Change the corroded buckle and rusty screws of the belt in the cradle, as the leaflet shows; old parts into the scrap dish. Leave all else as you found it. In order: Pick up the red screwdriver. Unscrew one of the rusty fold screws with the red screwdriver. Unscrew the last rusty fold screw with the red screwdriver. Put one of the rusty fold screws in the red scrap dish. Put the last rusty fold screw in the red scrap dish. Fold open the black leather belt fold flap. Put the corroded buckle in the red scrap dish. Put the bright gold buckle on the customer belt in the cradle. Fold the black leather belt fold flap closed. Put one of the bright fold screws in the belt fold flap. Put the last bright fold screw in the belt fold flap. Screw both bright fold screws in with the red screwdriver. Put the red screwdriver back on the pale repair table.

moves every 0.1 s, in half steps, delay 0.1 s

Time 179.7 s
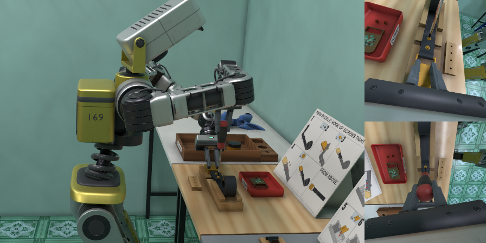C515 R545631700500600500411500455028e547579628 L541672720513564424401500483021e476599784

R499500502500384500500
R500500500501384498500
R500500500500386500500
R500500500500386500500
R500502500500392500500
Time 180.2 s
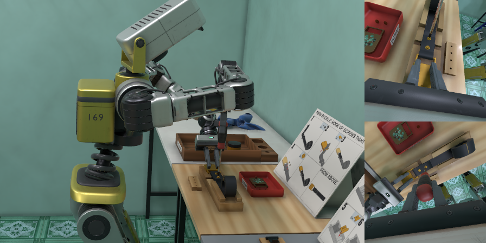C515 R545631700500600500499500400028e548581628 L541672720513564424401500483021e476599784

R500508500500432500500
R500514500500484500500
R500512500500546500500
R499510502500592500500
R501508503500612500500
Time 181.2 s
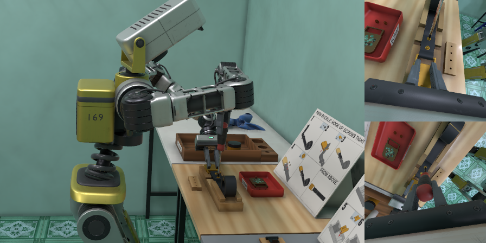C515 R545632700500600500434500424028e548580628 L541672720513564424401500483021e477599784

R501508503500616500500
R501510503500616500500
R502510501501618498500
R502510501501618498500
R502510501500618500500
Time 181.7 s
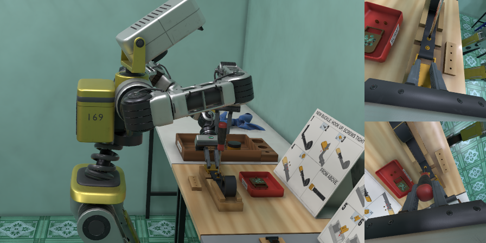C515 R545632700500600500403500524028e547577628 L541672720513564424401500483021e477599784

R502510501500618500500
R502510501501618498500
R500510500501618498500
R502510501500618500500
R502510501500618500500
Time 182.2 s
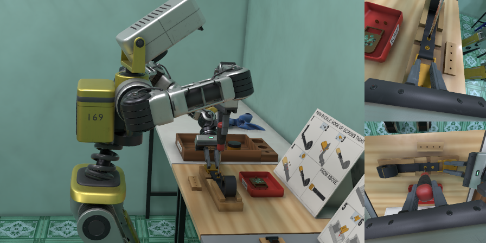C515 R545632700500600500477500597028e546573628 L541672720513564424401500483021e477599784

R502510501500618500500
R502510501500618500500
R502510501500618500500
R501510503498610499500
R499510502500570500500
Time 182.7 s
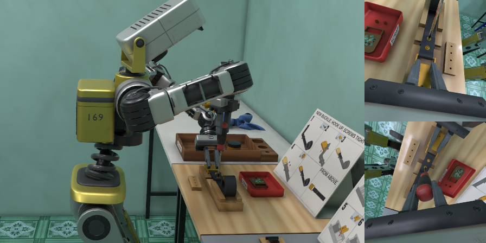C515 R545632700500600500575500566028e545569628 L541672720513564424401500483021e477599784

R500510500500526500500
hold
hold
R502500501
R502490501500496500500
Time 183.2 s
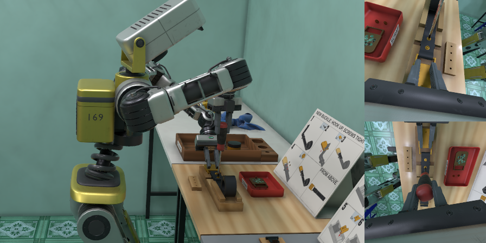C515 R545632700500600500591500541028e544568629 L541672720513564424401500483021e477599784

R502488501500458500500
R500494500500414500500
R500500500500396500500
R500502500500394500500
R500500500500392500500
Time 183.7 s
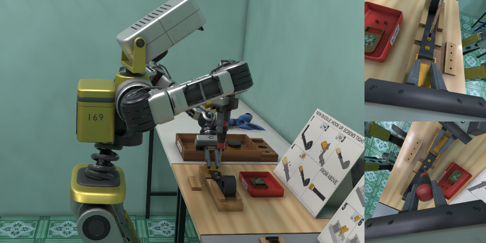C515 R545631700500600500550500587028e545570628 L541672720513564424401500483021e476599784

R500500500500392500500
R502500501501392498500
R500502500501392498500
R500502500500394500500
R502502501500394500500
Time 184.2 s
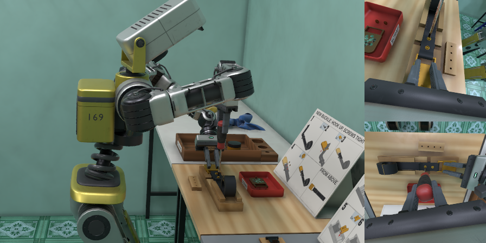C515 R545631700501600500451501587028e546574628 L541672720513564424401500483021e477599784

R502500501500392500500
R500500500500392500500
R499500502500392500500
R500502500500392500500
R502502501500392500500
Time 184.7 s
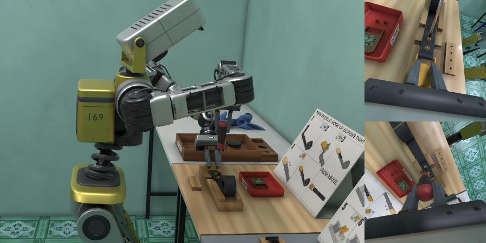C515 R545631700500600500400500504028e547578628 L541672720513564424401500483021e477599784

R500502500500400500500
R499508502500438500500
R500514500500482500500
R502512501500510500500
R502510501500524500500
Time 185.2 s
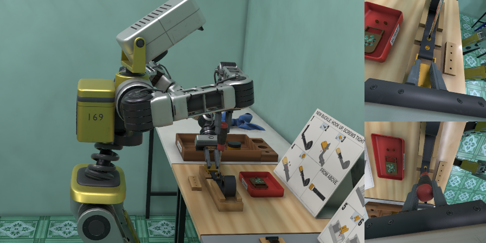C515 R545632700500600500414500450028e548580628 L541672720513564424401500483021e477599784

R502510501500520500500
hold
hold
R502510501500550500500
R502510501500598500500
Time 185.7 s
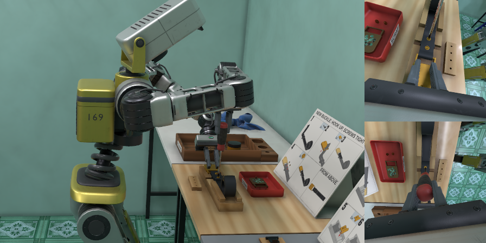C515 R545632700500600500407500463028e548580628 L541672720513564424401500483021e477599784

R502510501500614500500
R502510501500618500500
R502510501500618500500
R502510501500618500500
R502510501500618500500e496484501
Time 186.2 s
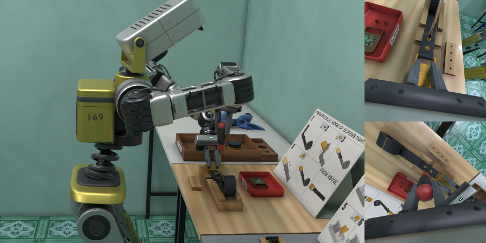C515 R545632700500600500422500562028e547577628 L541672720513564424401500483021e477599784

R500510500500618500500 Le504498499
R500510500500618500500
R502510501500612500500
R501510503500582500500
R501510503500546500500
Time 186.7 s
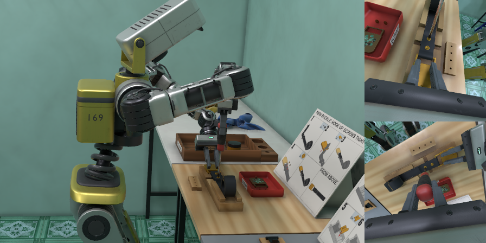C515 R545632700500600500517500599028e546573628 L541672720513564424401500483021e477599784

R502510501500520500500
R502510501500508500500
hold
hold
R500510500500512500500
R500510500500520500500
